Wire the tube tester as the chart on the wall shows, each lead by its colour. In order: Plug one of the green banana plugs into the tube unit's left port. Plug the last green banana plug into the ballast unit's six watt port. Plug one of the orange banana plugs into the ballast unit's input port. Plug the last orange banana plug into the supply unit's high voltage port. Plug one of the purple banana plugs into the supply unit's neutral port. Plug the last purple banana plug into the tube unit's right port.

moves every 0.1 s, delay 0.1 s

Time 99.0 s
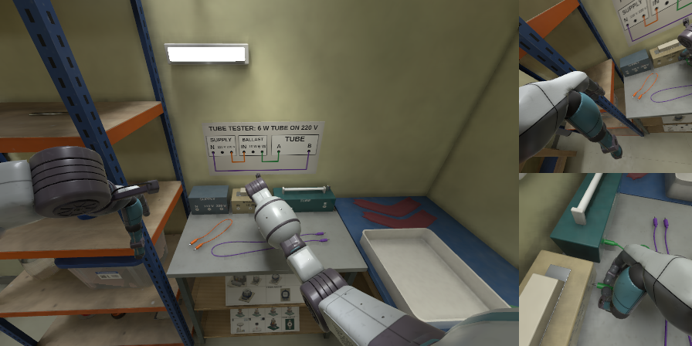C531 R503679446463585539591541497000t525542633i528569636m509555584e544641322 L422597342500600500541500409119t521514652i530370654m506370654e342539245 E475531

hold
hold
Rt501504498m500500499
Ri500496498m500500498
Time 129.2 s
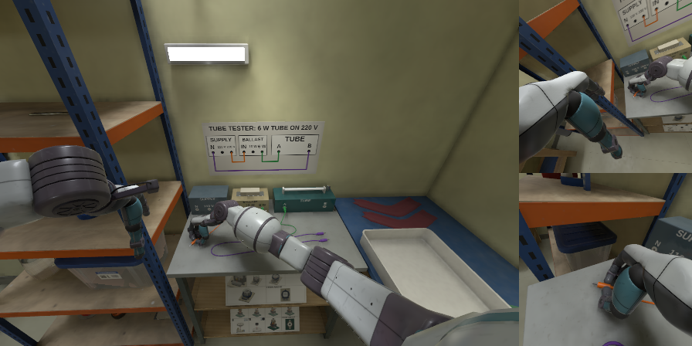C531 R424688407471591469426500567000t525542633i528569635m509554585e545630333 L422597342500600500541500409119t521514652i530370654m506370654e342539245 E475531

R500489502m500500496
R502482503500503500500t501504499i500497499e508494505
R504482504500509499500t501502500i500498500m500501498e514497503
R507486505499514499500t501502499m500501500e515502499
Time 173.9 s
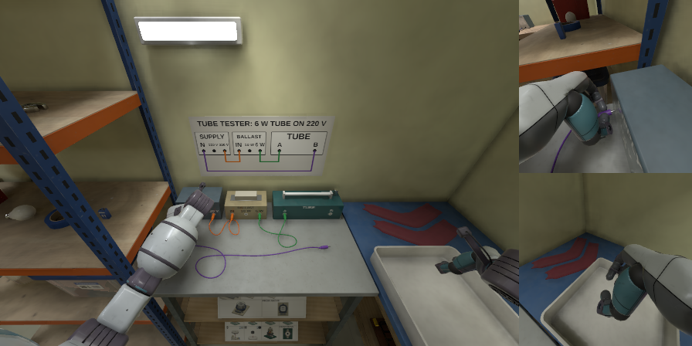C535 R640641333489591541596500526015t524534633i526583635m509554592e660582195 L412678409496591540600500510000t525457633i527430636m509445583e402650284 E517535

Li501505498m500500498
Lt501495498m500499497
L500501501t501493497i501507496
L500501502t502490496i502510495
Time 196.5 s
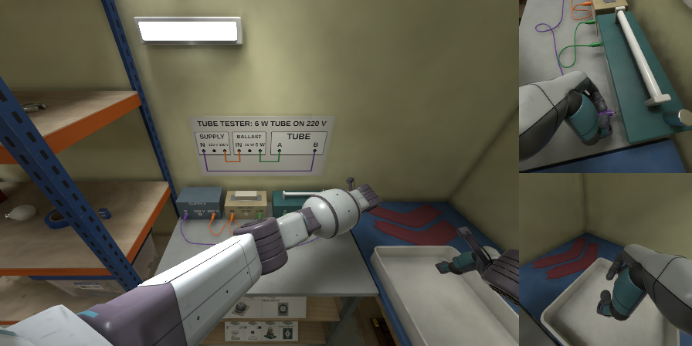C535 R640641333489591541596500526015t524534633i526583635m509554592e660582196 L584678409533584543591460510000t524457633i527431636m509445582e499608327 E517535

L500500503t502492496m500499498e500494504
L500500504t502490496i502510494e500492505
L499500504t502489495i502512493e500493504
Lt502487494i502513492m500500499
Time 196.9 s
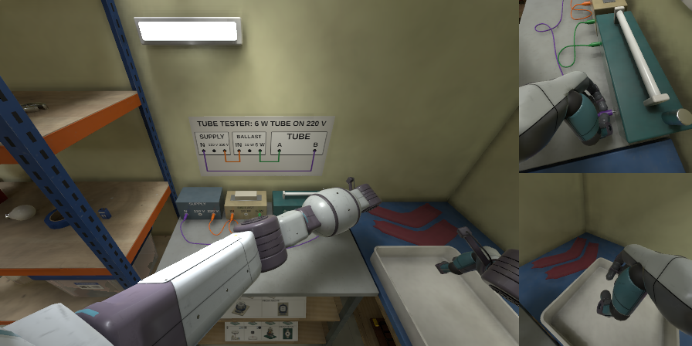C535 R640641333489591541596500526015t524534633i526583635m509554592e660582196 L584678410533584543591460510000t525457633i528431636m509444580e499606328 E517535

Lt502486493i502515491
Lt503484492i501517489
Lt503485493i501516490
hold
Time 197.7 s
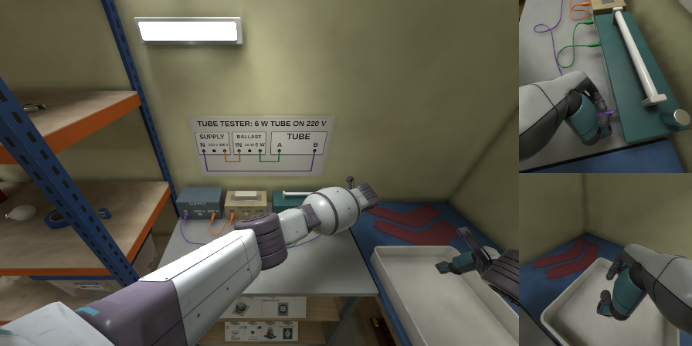C535 R640641333489591541596500526015t524534633i526583635m509554592e660582196 L584678410533584543591460509000t524457633i527431636m509444579e499605329 E517535

L499500508e503491503
L499501509e504491503
L499501510e504491503
L499501509e504491502
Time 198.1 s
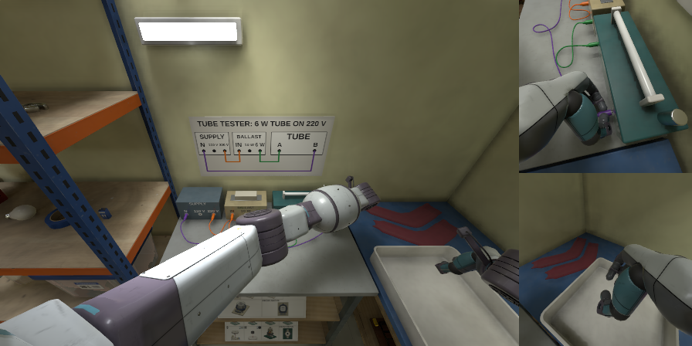C535 R640641333489591541596500526015t524534633i526583635m509554592e660582196 L584678412533584543591460509000t523456633i527431636m509444579e500602330 E517535

L498501510e505491501
L498501512e507490501
L498501513t504485493e507490501
R500501502 L499502500e497503500
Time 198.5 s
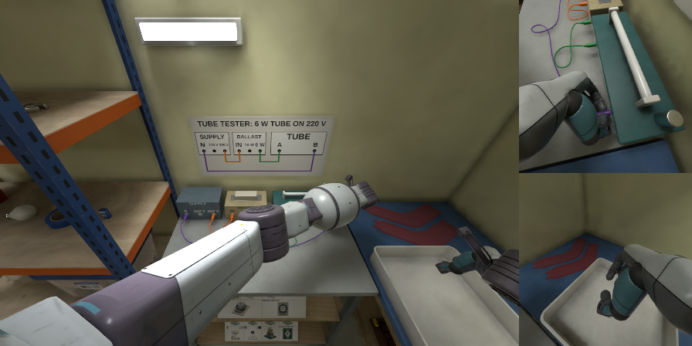C535 R640641333489591541596500526015t524534633i526583635m509554592e660582196 L585678413533584543591460509000t522456632i527431636m509444579e501599331 E517535

hold
hold
hold
L499501501
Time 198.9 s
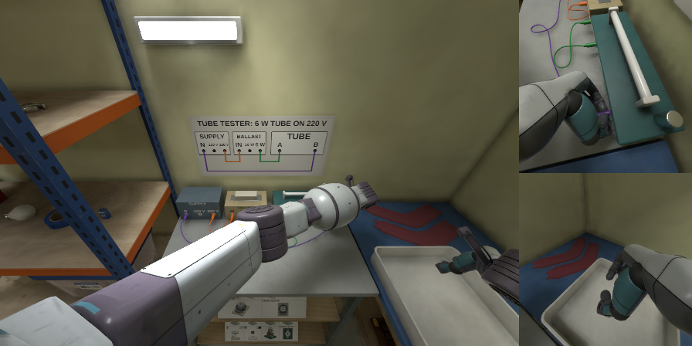C535 R640641333489591541596500526015t524534633i526583635m509554592e660582195 L585678412533584543591459509000t523457633i527431636m509444579e500600330 E517535

hold
L498501500t503484492
L498501498
hold
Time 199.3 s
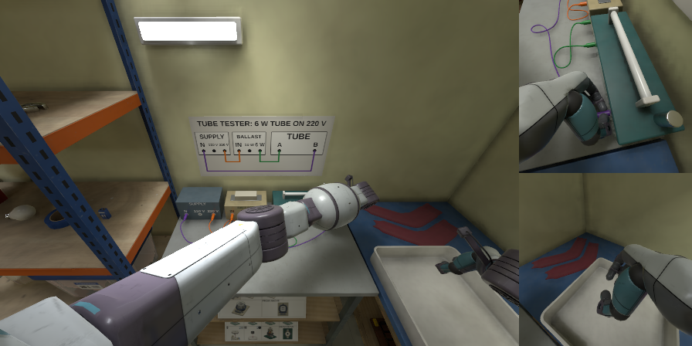C535 R640641333489591541596500526015t524534633i526583635m509554592e660582195 L584678413533584543591460509000t523457633i527431636m509444579e500600331 E517535

L498500498e498505498
hold
hold
hold
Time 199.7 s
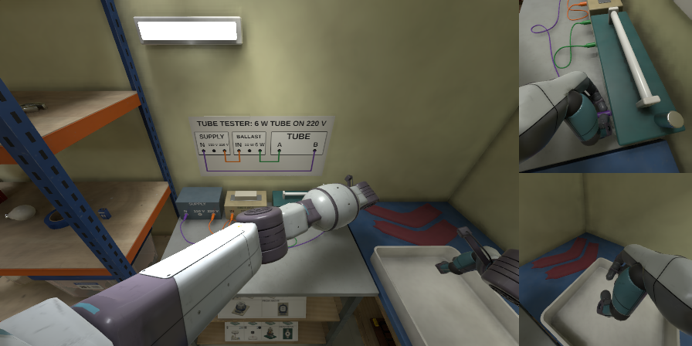C535 R640641333489591541596500526015t524534633i526583635m509554592e660582195 L584678412533584543591460509000t523457633i527432636m509444579e500601330 E517535

hold
L500500500500500500500
hold
hold
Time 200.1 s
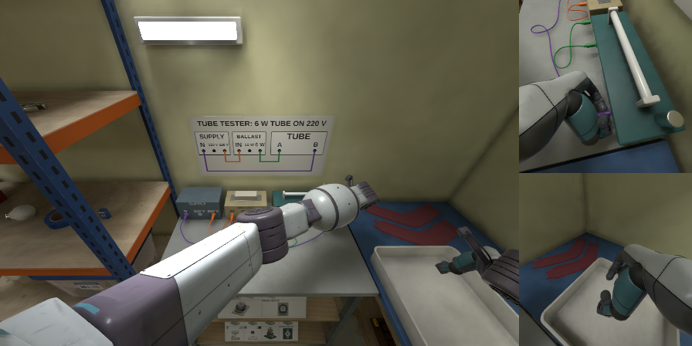C535 R640641333489591541596500526015t524534633i526583635m509554592e660582195 L584678413533584543591460509000t523457633i527432636m509444579e500601330 E517535

hold
L500500500
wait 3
Lt502487493i503512493
L499500498t501496498i501504498
L499500497t500501500i499500500
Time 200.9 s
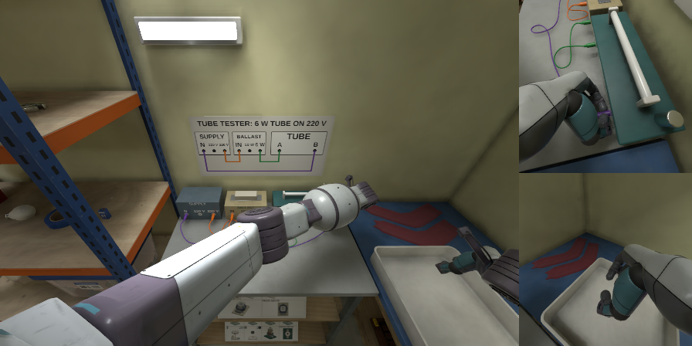C535 R640641333489591541596500526015t524534633i526583635m509554592e660582195 L584678412533584543591460509000t523457633i529432636m509444579e500601330 E517535

Li498499500
L500500498t499501500i499498500
Lt500501500
Lt500503500i500496500
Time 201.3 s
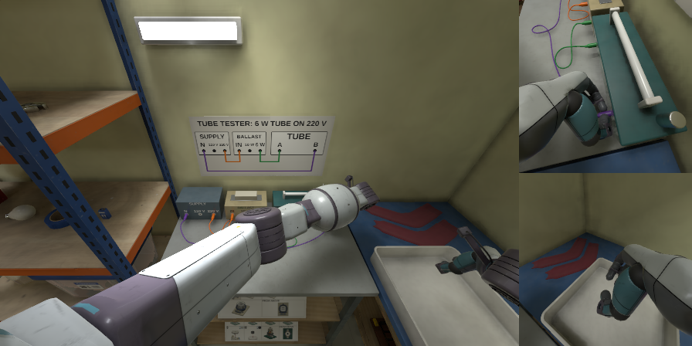C535 R640641333489591541596500526015t524534633i526583635m509554592e660582195 L584678412533584543591460509001t523459634i527430636m509444579e499601330 E517535

Lt500507499i499492499m500501504
Lt501509501i499489499m500500507
Lt501505500i499492499m500500507
Lt501501500m500500508
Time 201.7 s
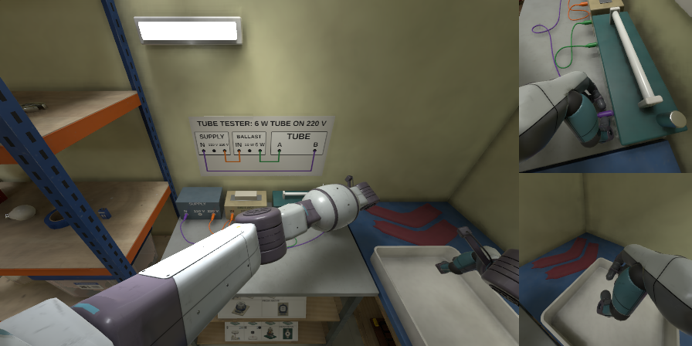C535 R640641333489591541596500526015t524534633i526583635m509554592e660582195 L584678412533584543591460509013t524466634i526421635m509445584e499602330 E517535

Lt500498500m500501506
Lt500498500m500501506
hold
L499498498
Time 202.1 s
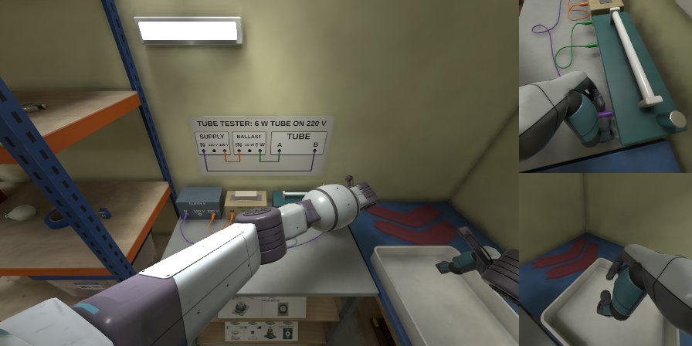C535 R640641333489591541596500526015t524534633i526583635m509554592e660582195 L584678412533584543591460509012t524465634i526419635m509446592e499602330 E517535

L496488491e487512500
L493478484e478521500
L493472473501503499500e470524500
L494471463501507499500t500503500i500498500e465524501
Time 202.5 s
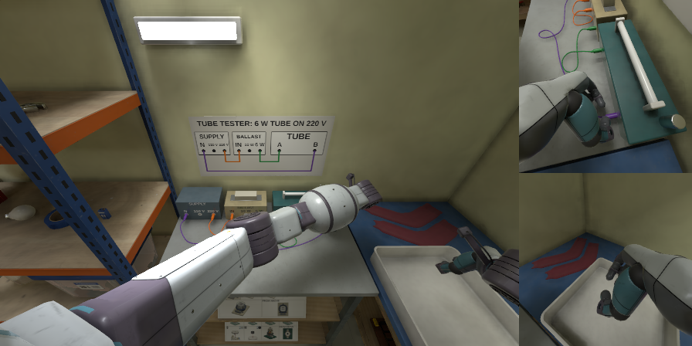C535 R640641333489591541596500526015t524534633i526583635m509554592e660582195 L582671406534584543591459509012t524464633i526419635m509446593e494606330 E517535

L489473458501511499500t500506500i499494500e458522503
L481479458501514499500t500509500i499491500e452521504
L477483462501513499500t500510502i498490502e452516504
L478486467500511499500i499493501e459511502
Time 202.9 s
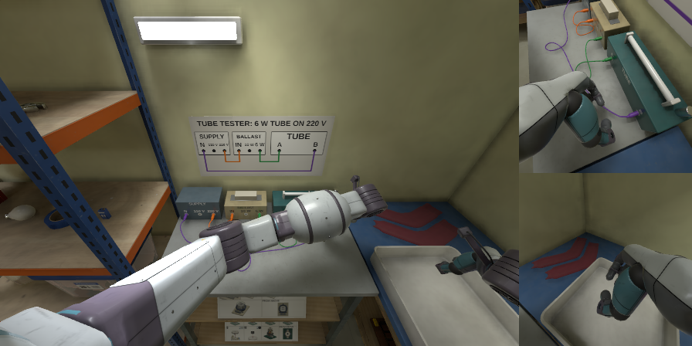C535 R640641333489591541596500526015t524534633i526583635m509554592e660582195 L576659389542582539590457492022t524471633i525412635m509446593e475616332 E517535

L480492473499509499500t500504501e467509500
L484495479499506499500i500499500e475507499
L492499488499503500500
L498500496
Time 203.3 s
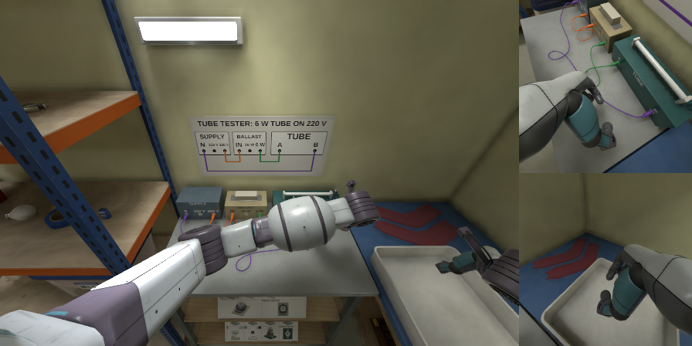C535 R640641333489591541596500526015t524534633i526583635m509554592e660582195 L569656378548581534588456482030t524477635i524407636m509446593e460620332 E517535

hold
hold
hold
hold
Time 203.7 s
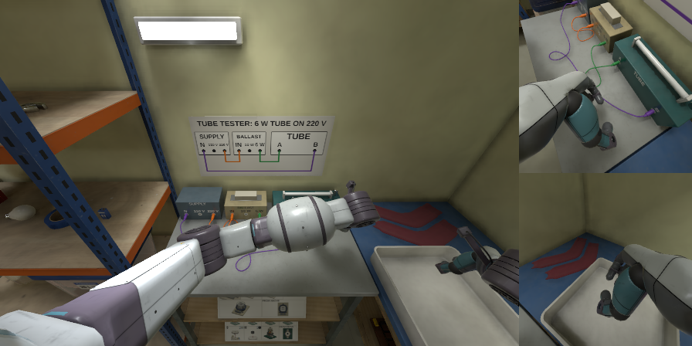C535 R640641333489591541596500526015t524534633i526583635m509554592e660582195 L568656377548581533588456482030t524477635i524407637m509446593e460621332 E517535

hold
hold
hold
hold
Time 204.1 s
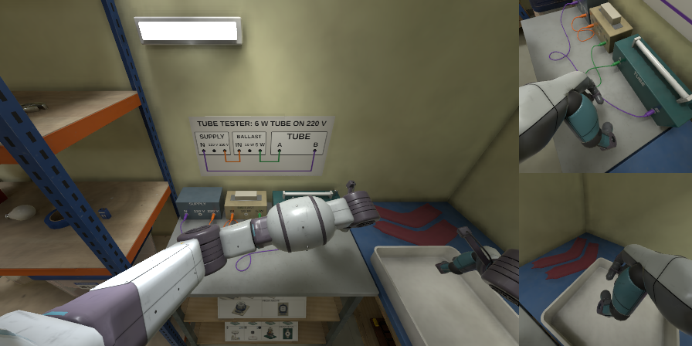C535 R640641333489591541596500526015t524534633i526583635m509554592e660582195 L568656378547582533588456482030t524477635i524407637m509446593e460621332 E517535

hold
hold
hold
hold
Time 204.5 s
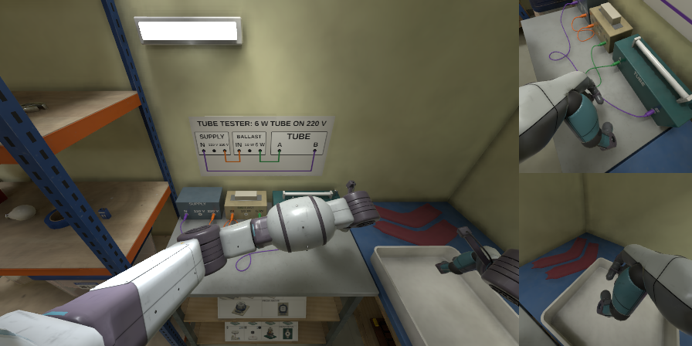C535 R640641333489591541596500526015t524534633i526583635m509554592e660582195 L568656378547582533588456482030t524477635i524407637m509446593e460621332 E517535

done
